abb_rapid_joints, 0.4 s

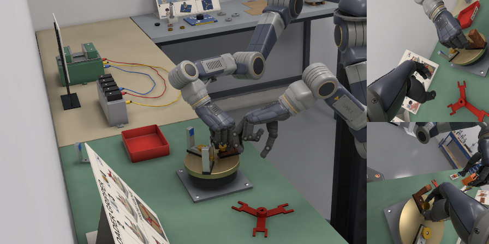R joints -35 66 11 33 28 -100 -90, 480 171 960, 0 0 -100, -58 82 0, 9, tips 13 29 125, 16 63 126, 7 44 71, -10 40 63, -21 40 57. L joints 74 36 -43 112 56 -86 -39, 470 360 1042, 33 13 -93, -83 51 -23, 42, tips 15 -18 125, 24 -76 125, 6 -75 125, -10 -40 66, -21 -39 59. Torso joints 622. Base. Camera 921 1373 1673, -24 -87 -44, -95 30 -8
T_ROB_R: MoveAbsJ [-34.9,66.1,10.6,33.0,27.8,-100.5,-89.8], vmax, fine, tool0;
T_ROB_R: g_MoveTo 9.4;
T_ROB_R: Set_thumb [13.0,29.1,125.5];
T_ROB_R: Set_index [16.4,63.4,125.7];
T_ROB_R: Set_middle [7.0,43.7,71.1];
T_ROB_R: Set_ring [-9.9,40.4,63.3];
T_ROB_R: Set_little [-21.0,40.4,56.5];
T_ROB_L: MoveAbsJ [74.3,36.4,-42.8,111.9,55.7,-85.7,-39.2], vmax, fine, tool0;
T_ROB_L: g_MoveTo 42.0;
T_ROB_L: Set_thumb [14.7,-18.4,124.7];
T_ROB_L: Set_index [23.7,-75.5,125.1];
T_ROB_L: Set_middle [6.1,-75.2,125.1];
T_ROB_L: Set_ring [-10.0,-40.0,66.0];
T_ROB_L: Set_little [-21.2,-38.9,59.2];
Set_torso [622.3];
Set_base [0.0,0.0,0.0];

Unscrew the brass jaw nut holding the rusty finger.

T_ROB_R: g_MoveTo 0.0;
T_ROB_R: Set_thumb [8.4,44.7,123.8];
T_ROB_R: Set_index [22.4,51.0,122.8];
T_ROB_R: Set_middle [7.0,43.6,70.8];
T_ROB_R: Set_ring [-9.9,40.4,63.5];
T_ROB_R: Set_little [-21.4,40.4,55.7];
T_ROB_L: g_MoveTo 42.2;
T_ROB_L: Set_thumb [14.8,-18.1,124.2];
T_ROB_L: Set_index [23.7,-75.3,125.1];
T_ROB_L: Set_middle [6.1,-75.9,125.1];
T_ROB_L: Set_ring [-10.1,-40.1,66.2];
T_ROB_L: Set_little [-20.9,-39.5,58.5];
